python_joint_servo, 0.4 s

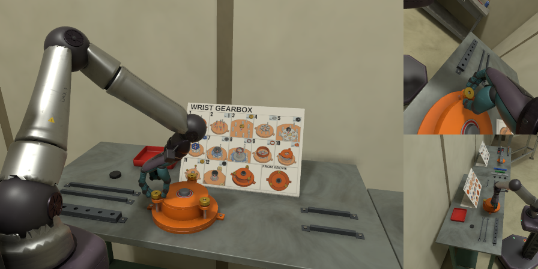R joints -14 47 -52 105 -117 -86 22, 430 -67 88, 0 -1 -100, -3 100 -1, 30, tips 15 24 124, 24 69 125, 6 69 125, -9 40 63, -21 40 56. Torso joints 715. Base. Camera -298 -445 586, 89 29 -36, 30 -95 -1
arm.servo_j([-0.244, 0.818, -0.911, 1.835, -2.035, -1.497, 0.380])
arm.gripper.move(0.030)
arm.move_thumb(0.015, 0.024, 0.124)
arm.move_index(0.024, 0.069, 0.125)
arm.move_middle(0.006, 0.069, 0.125)
arm.move_ring(-0.009, 0.040, 0.063)
arm.move_little(-0.021, 0.040, 0.056)
torso.move(0.715)
base.move(0.000, 0.000, 0.000)

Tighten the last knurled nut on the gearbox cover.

arm.servo_j([-0.307, 0.892, -0.812, 1.608, -2.498, -1.620, -0.142])
arm.gripper.move(0.022)
arm.move_thumb(0.015, 0.029, 0.124)
arm.move_index(0.024, 0.065, 0.125)
arm.move_middle(0.006, 0.065, 0.125)
arm.move_ring(-0.010, 0.040, 0.066)
arm.move_little(-0.021, 0.039, 0.060)
